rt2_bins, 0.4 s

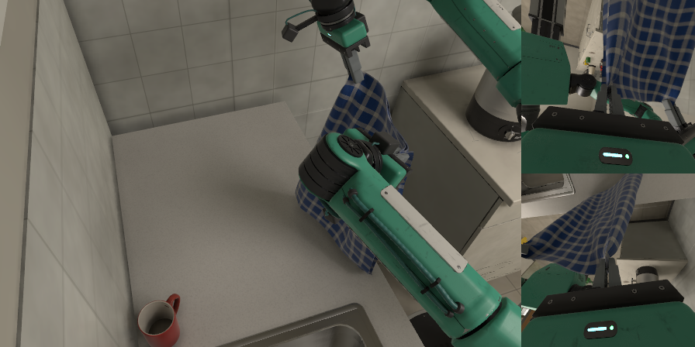R 432 -436 474, -36 23 -91, 0 -97 -24, 4. L 453 -225 454, -81 -32 -48, 33 -94 7, 5. Camera 835 175 973, -21 -63 -75, -95 31 1

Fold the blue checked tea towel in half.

0 151 129 102 124 115 125 254 162 128 98 132 117 142 246
